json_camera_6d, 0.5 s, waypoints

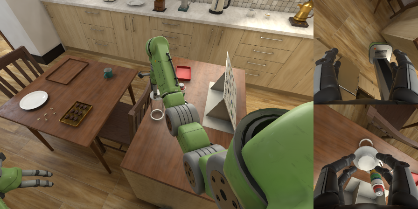R 2 -66 813, 0 64 77, -19 -75 63, 48, tips 18 -32 146, 18 32 147, -18 31 146, -18 -32 147. L -452 296 533, 0 64 77, 88 -36 30, 126, tips 18 74 147, 18 -74 147, -18 -74 147, -18 74 147. Base. Head -28 50. Camera 800, 0 -64 -77
{"right": {"position": [0.002, -0.066, 0.813], "rotation": [-0.982, 0.145, -0.122, -0.189, -0.753, 0.631], "gripper": 0.048, "thumb": [0.018, -0.032, 0.146], "index": [0.018, 0.032, 0.147], "middle": [-0.018, 0.031, 0.146], "ring": [-0.018, -0.032, 0.147]}, "left": {"position": [-0.452, 0.296, 0.533], "rotation": [-0.470, -0.677, 0.567, 0.883, -0.359, 0.303], "gripper": 0.126, "thumb": [0.018, 0.074, 0.147], "index": [0.018, -0.074, 0.147], "middle": [-0.018, -0.074, 0.147], "ring": [-0.018, 0.074, 0.147]}, "base": [0.000, 0.000, 0.000], "head": [-0.489, 0.871]}

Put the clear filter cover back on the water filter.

{"right": {"position": [0.004, -0.068, 0.816], "rotation": [-0.982, 0.145, -0.122, -0.189, -0.753, 0.631], "gripper": 0.030, "thumb": [0.018, -0.022, 0.146], "index": [0.018, 0.023, 0.147], "middle": [-0.018, 0.024, 0.146], "ring": [-0.018, -0.022, 0.146]}, "left": {"position": [-0.452, 0.295, 0.533], "rotation": [-0.470, -0.677, 0.567, 0.883, -0.359, 0.303], "gripper": 0.126, "thumb": [0.018, 0.074, 0.147], "index": [0.018, -0.074, 0.147], "middle": [-0.018, -0.074, 0.147], "ring": [-0.018, 0.074, 0.147]}, "base": [0.000, 0.000, 0.000], "head": [-0.487, 0.871]}
